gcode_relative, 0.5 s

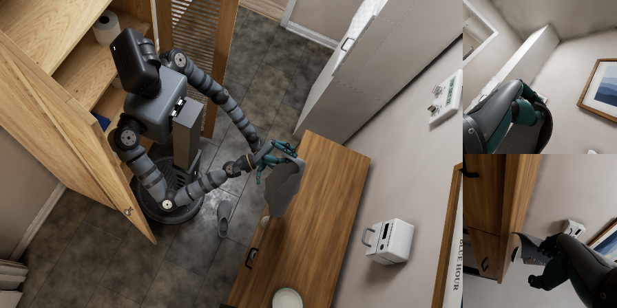R -491 -30 915, -21 94 -27, -97 -17 17, 55, tips 15 12 125, 21 82 125, 4 82 125, -12 83 122, -27 84 109. L -499 8 1342, -99 -13 10, -16 82 -55, 0, tips 11 -38 124, 20 -51 126, 4 -54 127, -12 -47 122, -28 -49 109. Camera -346 549 2402, 4 -39 -92, -91 -39 13

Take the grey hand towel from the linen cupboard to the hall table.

T1 G91 G1 X-2.9 Y29.6 Z1.6 A-1.8 B-1.9 C0.7 S52.3
T1 M100 (thumb) 0.1 -1.3 0.0
T1 M100 (index) 0.0 -1.0 0.0
T1 M100 (middle) 0.0 -1.4 0.0
T1 M100 (ring) 0.0 0.8 0.0
T1 M100 (little) 0.1 0.6 0.0
T2 G91 G1 X-0.1 Y0.4 Z0.0 A0.0 B0.0 C0.0 S0.0
